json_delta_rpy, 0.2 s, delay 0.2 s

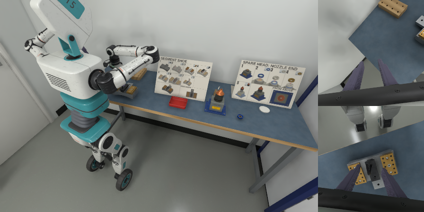R 331 -51 126, 6 -2 -100, 28 96 0, 66. L 384 330 285, 42 0 -91, -45 -87 -21, 44. Base. Camera -410 -799 779, 65 36 -67, 48 -88 0

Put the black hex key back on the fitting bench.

{"right": {"grip": 0.00}}
